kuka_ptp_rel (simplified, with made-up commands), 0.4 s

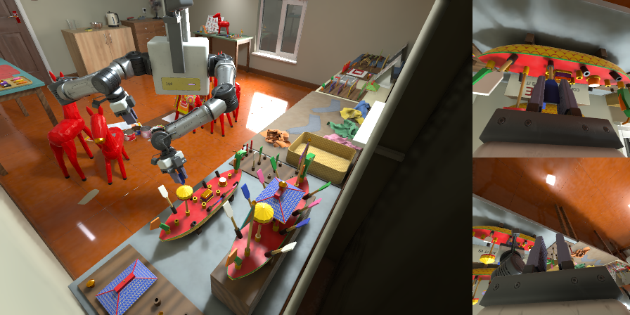R joints 79 42 -65 108 -79 100 150, 473 -158 1080, -13 24 -96, -99 -14 10, 20. L joints 87 5 -108 65 67 -85 116, 652 49 907, 31 39 -87, -77 64 1, 23. Torso joints 322. Base. Camera 1337 208 1552, -78 8 -62, 6 100 4

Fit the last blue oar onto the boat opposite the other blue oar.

R: GRIP(20.2)
L: PTP_REL {A1 -0.01, A2 0.01, A3 -0.08, A4 -0.03, A5 -0.11, A6 -0.03, A7 0.00}
L: GRIP(40.3)
